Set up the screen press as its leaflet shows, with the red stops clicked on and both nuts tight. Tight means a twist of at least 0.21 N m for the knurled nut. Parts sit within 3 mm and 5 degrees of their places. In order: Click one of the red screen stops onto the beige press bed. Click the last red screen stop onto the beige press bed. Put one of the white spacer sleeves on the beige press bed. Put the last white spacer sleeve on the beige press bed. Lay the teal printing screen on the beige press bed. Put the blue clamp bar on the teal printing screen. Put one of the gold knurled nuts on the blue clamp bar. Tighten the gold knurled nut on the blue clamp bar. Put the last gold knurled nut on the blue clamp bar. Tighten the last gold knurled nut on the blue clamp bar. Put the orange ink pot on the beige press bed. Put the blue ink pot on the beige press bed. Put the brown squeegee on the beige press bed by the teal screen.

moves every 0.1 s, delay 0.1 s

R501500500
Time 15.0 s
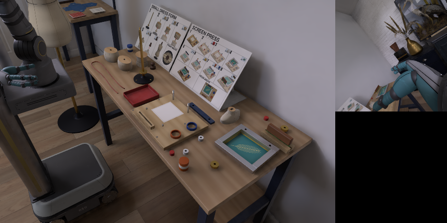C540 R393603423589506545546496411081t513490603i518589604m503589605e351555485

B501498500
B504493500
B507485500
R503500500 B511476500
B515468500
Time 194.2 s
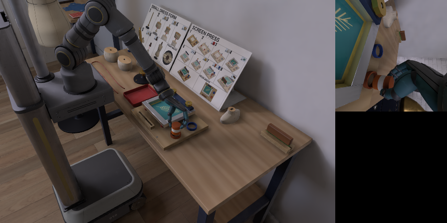C540 R509674435488579439598499480031t513516605i518560606m504560605e443571472

hold
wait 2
R500499500502500499500
R500499500504500497500
R500501500
R500505500
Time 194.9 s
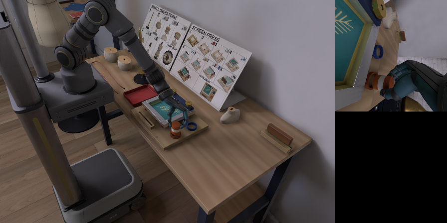C540 R509674436490580441598498480031t513516605i518560606m504560605e442570472

R500507501501500499500
R500509501
R500508501
R500508501
R500508500
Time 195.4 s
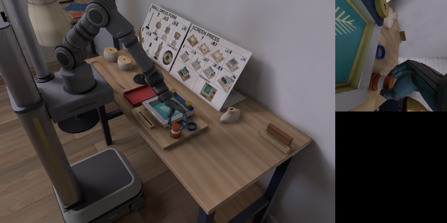C540 R508677436490581442598497480031t513516605i518560606m504560605e444572471

R500507500
R500505500
hold
hold
hold
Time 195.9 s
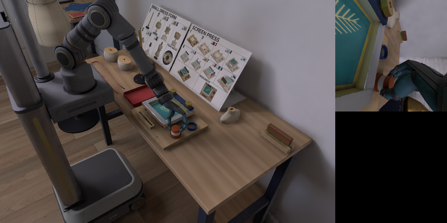C540 R508679436490581442598497480032t513516605i518560606m504560605e445573470

Rt500507499i500495499m500498500
Rt500503500i500498500m500499500
Rt500499500i500501500m500501500
R500499501t500499500i500501500
Rt500498500i500502500m500502500
Rt500498500i500502500m500503500
Rt500496500i500505500m500505500
R500500500t500491500i500511500m500510500
Rt500493500
Rt500496500
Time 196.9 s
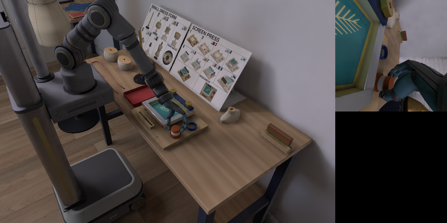C540 R508679436490581442598497480051t513507605i518571606m503570605e445573470

Ri500502500
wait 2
R500498500
R500496500
R501482502
R503466505501500500500
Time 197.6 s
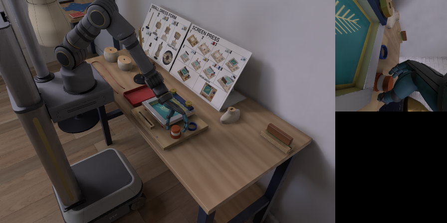C540 R508677436490581442598497480054t512506605i518573606m503572605e444572471

R507456520504499501500
R511456538508498502500i500499499
R515462555510497503500
R517467565511497503500e484486515
R517470571512496503500
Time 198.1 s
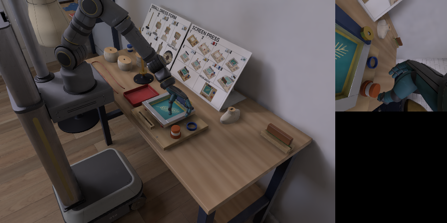C540 R513662452490586450598502483053t512506605i518572605m503572605e436564478

R515472573512497503500
R512475574512496503500
R508480575512497503500
R505482575513496503500
R503483575513497503500
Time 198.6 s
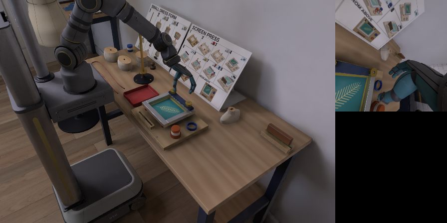C540 R517654477489592462599507487053t512506605i518572605m503572605e433562482

R501483576513496503500
R500484578512496503500
R498486578512496502500
R495487578512496502500
R492488576512497502500
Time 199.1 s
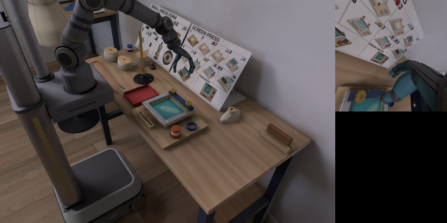C540 R517648506488596476599511493053t512506605i518572605m503572605e434562486

R490488575512497502500
R488489574512496502500
R487490572512496502500
R489493556510497501500
R493496534
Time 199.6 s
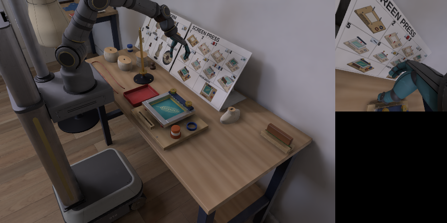C540 R512644534486598490599514500053t512506605i518572605m503572605e437564490

hold
R499499505
hold
hold
R493498520504499501500
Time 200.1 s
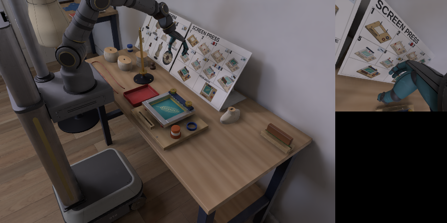C540 R511644538486599493599514501053t512506605i518572605m503572605e437564491

R486496541507498501500
R479495562510496501500
R475495571511496501500
R472496573512496501500
R469496572512496501500
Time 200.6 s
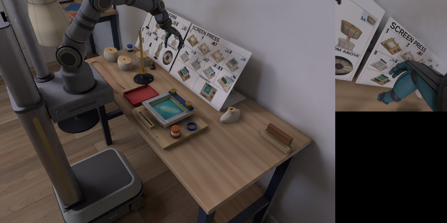C540 R505643558485599503599515506053t512506605i518572605m503572605e438566496

R466498570513496501500
R464499568513496500500
R461501566513496500500
R458502566512496500500
R455503564512496500500
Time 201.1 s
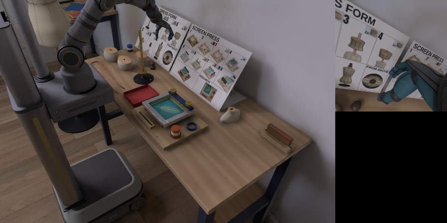C540 R491642585484597517598514513053t512506605i518572605m503572605e439568504

R453505562512497500500
R451506559513497500500e490505528
R450507557513497500500e488505529
R450509555513496500500
R449511555513496500500
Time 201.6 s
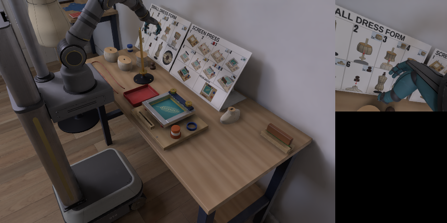C540 R473644608483593532598511519053t512506605i518572605m503572605e436570514

R448515554512496499500
R446520553512496499500
R446525551513497499500
R446531547513497499500
R448538541513497499500
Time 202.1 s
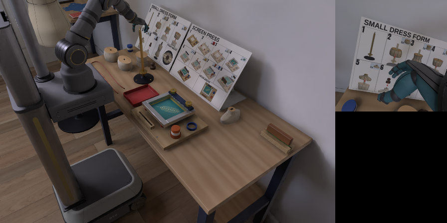C540 R451653630483587546597506525053t512506605i518572605m503572605e431576527

R451545535513497499500
R459553528512497499500
R469556521512497499500
R480544513
hold
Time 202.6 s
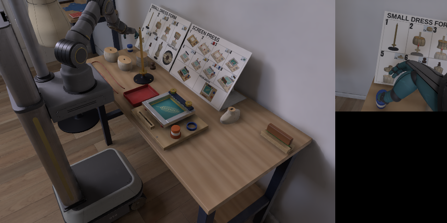C540 R439670640482580557596501529053t512506605i518572605m503572605e424587540

R496511502503499500500
hold
hold
hold
R501499499
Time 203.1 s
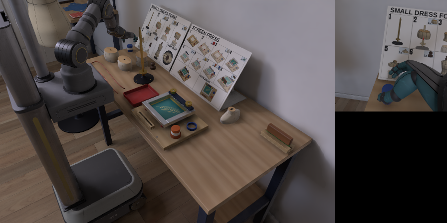C540 R437673641482579559595500530053t512506605i518572605m503572605e424589541

R501500499
R501506499
R501513499
R501518498
R501520498t500501500i500496500m500497500
R501519498t500503500m500496500
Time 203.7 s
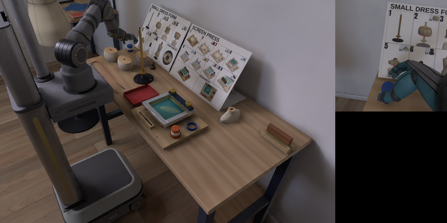C540 R437678640482579559595500530051t513507605i518570605m503571605e424592542

R501518499i500494500m500495500
R501514499t500504500i500495500m500495500
Ri500495500m500495500
R500504498t500504500i500495500m500495500
Rt500504500i500496500m500495500
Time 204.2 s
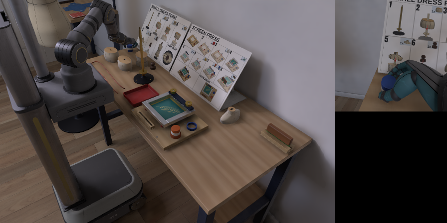C540 R437683640482579559595500530040t513511605i518563605m504564605e425595544

R500500498t500504500i500496500m500495500
Rt500505500i500496500m500495500
Rt500505500i500496500m500495500
Rt500500499i500496501m500499500
Rt500505499i500499500m500499499
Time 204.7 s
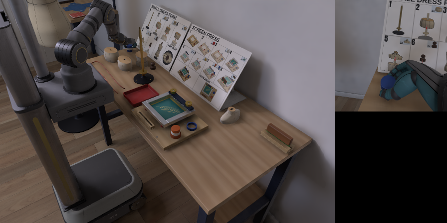C540 R437683640482579559595500530033t513514605i518559606m504559606e425595544

Rt501510498i500496499m500497499
Rt501515498i499494498m500496499
Rt501513498
R501499499t501513498i499492498m500494498
R501499498
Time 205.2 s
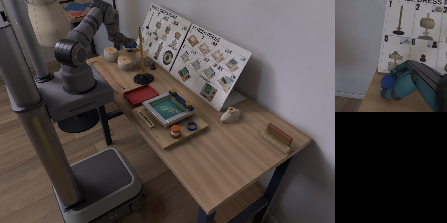C540 R437683640482579559595500530030t513516604i517559605m503559606e425595544

hold
hold
hold
hold
R504481500500500498500t500512498i500493498
R507463501500500495500t500511498m500495499
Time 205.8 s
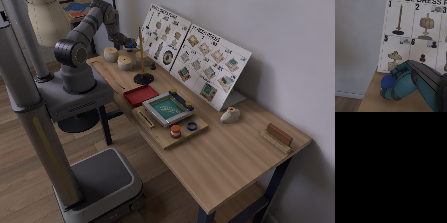C540 R438681640482579559595499530030t513516604i517558605m503559605e425594543

R513444503501500491500t500510499i500494499
R516434505501500488500t500509499
R520429507501500487500m501496499
R522427507501501486500i500495499
R525426507501501486500
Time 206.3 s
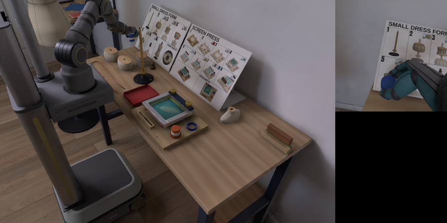C540 R444659642493580559594486530031t513515605i518558605m504559606e422583538

R527425507501500486500
R529426507501500486500
R529427507501500486500
R529425508501500485500
R529423508500501485500
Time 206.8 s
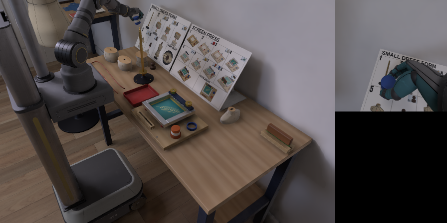C540 R454632645508579560590469529031t513515605i518558605m504559606e421576533

R529422508500501485500t500509499
R529425508500500486500
R528435507501500487500
R526448506501500488500
R520466504
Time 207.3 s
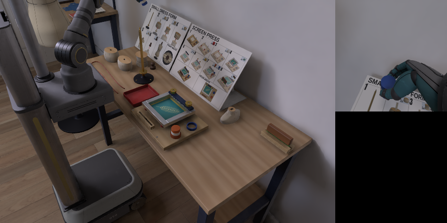C540 R465606648522577560583453529031t513515605i518558605m504559606e421575532

hold
R506492501500500498500
R502497500
hold
hold
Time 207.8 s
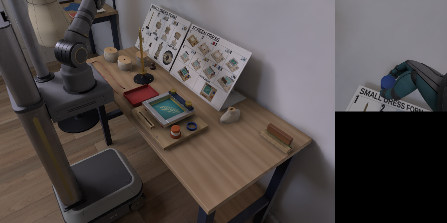C540 R468602649526576560581450529031t513515605i518558605m504559606e422577533

hold
B499496500
B499489500
B498480500
B497471501
B495463501
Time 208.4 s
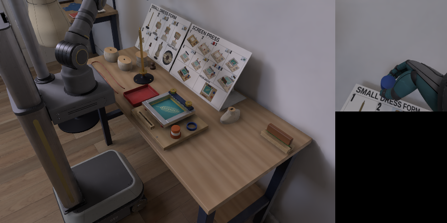C540 R472602641525576560581450529031t513515605i518558605m504559606e425576527

B495455501
B494448501
B494442501
B493437501
B492432502
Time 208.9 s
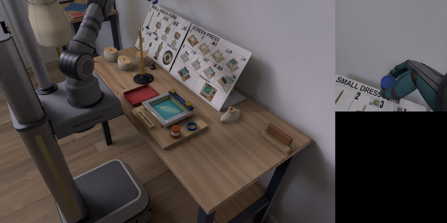C540 R483601619525576560581450529031t513515605i518558605m504559606e437576503

B491428502
B491426502
B492424501
B492424501
B491424501
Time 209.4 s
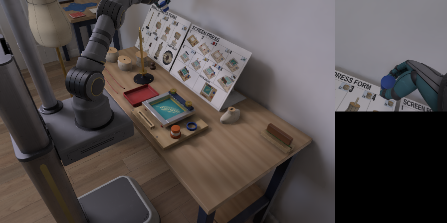C540 R499602586525576560581450530031t513515605i518558605m504559606e454577470

B491426502
B492428502
B493431502
B493436501
B493442501
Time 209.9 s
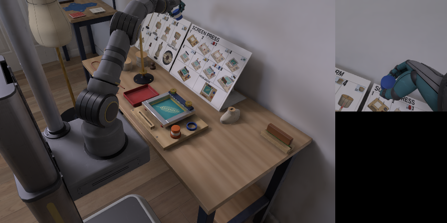C540 R516601552525576561581450530031t513515605i518558605m504559606e470577438

B494448501
R500500500 B495454501
B496462501
B496470501
B497479500
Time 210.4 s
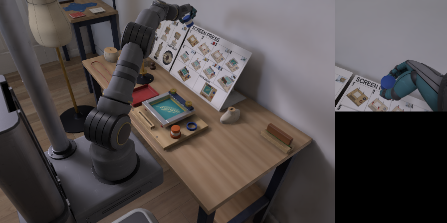C540 R524601535524576561581450530031t513515605i518558605m504559606e480577419

B498488500
hold
hold
hold
hold
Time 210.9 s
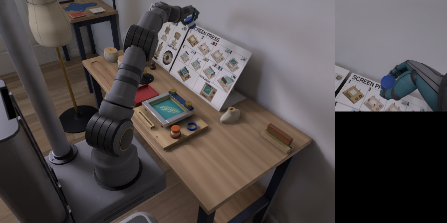C540 R525602533524576561581450530031t513515605i518558605m504559606e481577416

hold
R509507487500502505500
R517516475500505511500
R527526462500508517500
R531532454499509521500
R532537450498510522500
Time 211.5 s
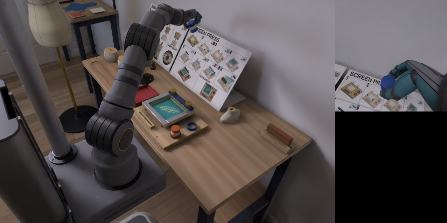C540 R530606526519578560587458526031t513515605i518558605m504559606e484573411

R531539447497509522500
R528541444496505519500
R524542442496499515500
R519545439496495512500
R514546438496491511500
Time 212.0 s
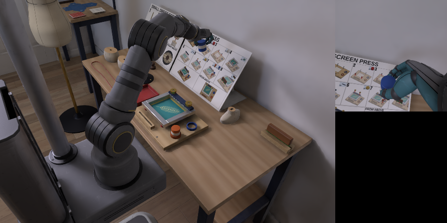C540 R540622506503583556596482521031t512515605i518558605m504559606e488567399

R509547437496488509500
R506547438497485507500
R502547440497483505500
R498547442498482505500t501509499m499496499
R492546444499481505500e523503465
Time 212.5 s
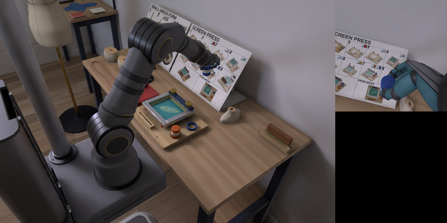C540 R542639483486585551592493538031t512515605i518558605m504559606e492563388

R487546444500481505500e522505467
R481547444501480505500e519506471
R476549445502480505500e518508476
R472550446503481506500e520511479
R470549448503481506500
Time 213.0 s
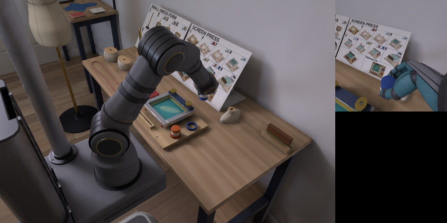C540 R536657462469583546581497559031t513515605i518558605m503558606e499566377

R472546455503483506500
R475541464503484505500
R482529476
R490517487
R496507494500497501500
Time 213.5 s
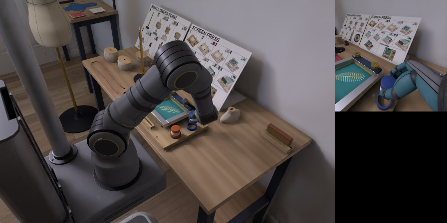C540 R526672447455579542568499574031t513515605i518558605m503558606e507571372

hold
hold
hold
hold
hold
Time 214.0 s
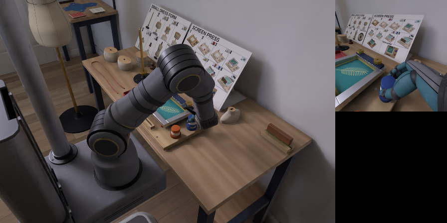C540 R526673446454579541566500575031t513515605i518558605m503558606e507572372

hold
R500500501
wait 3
Rt499509499m501497499
hold
hold
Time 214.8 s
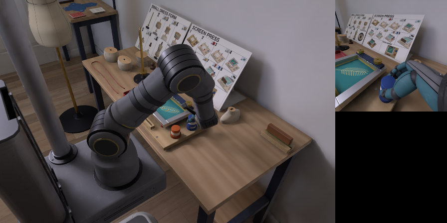C540 R525673447454579541566500575031t512515605i518558605m503559606e507572373

R501500501500500498500
R501500503499500496500
R501501504498500495500
R500503503
R500506501499500497500
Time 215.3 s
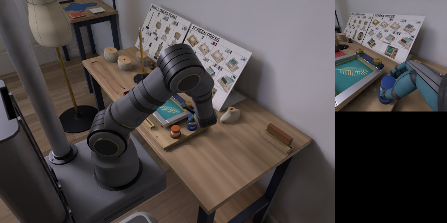C540 R526674448458581540566498575031t512515605i518558605m503559606e507572373

R500507500t501509499m500496499
R501508499
R501508499
R501508499
R501507500
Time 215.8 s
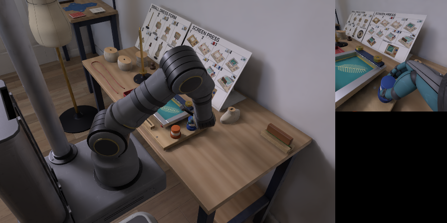C540 R526677447459582539566497575031t512515605i518558605m503559606e509574373

R500506500
R500505500
hold
hold
hold
hold
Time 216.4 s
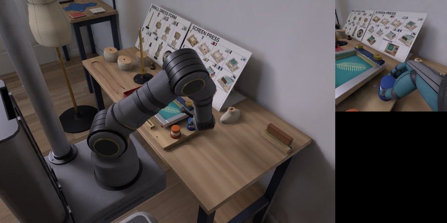C540 R526679448459582540566497575034t513513605i518560605m503560606e510575374

Rt500504499i500498499m500498499
Rt500499500i500501500m500501500
R501500500
Rt500498500i500502500m500502500
Rt500498500i500502500m500502500
R500499500t500497500i500503500m500504500
Rt500493500i500509500m500510500
Ri500511500m500511500
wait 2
